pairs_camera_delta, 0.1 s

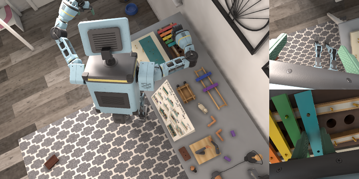R 365 -420 2022, 12 29 95, 42 85 -32, 25. L -389 -613 1846, 13 29 95, 99 5 -15, 110. Base. Camera 1926, -12 -30 -95

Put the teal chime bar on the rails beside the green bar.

R: position x=+1 y=+2 z=+8 rotation rx=-0.5 ry=+0.1 rz=+0.0 grip=-10 | L: position x=+0 y=+0 z=+0 | base forward=+0 left=+0 turn_left=+0.0
